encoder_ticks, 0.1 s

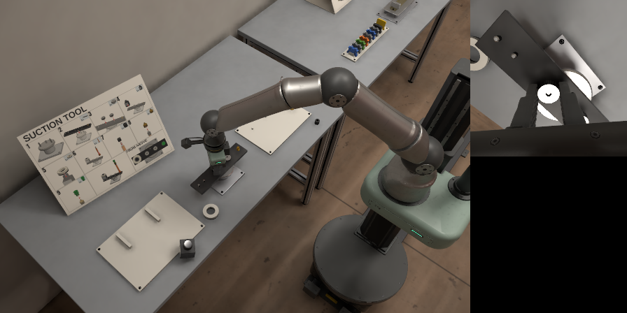R joints 54 45 0 80 1 55 162, 395 -496 83, 0 0 -100, -59 -80 0, 25. Torso joints 492. Base. Camera 971 69 1249, -45 -38 -81, -66 75 1
2664,2560,2044,2963,2054,2671,3888,25,492,0,0,2048

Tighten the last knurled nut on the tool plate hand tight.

2658,2560,2036,2962,2056,2673,3913,15,492,0,0,2048
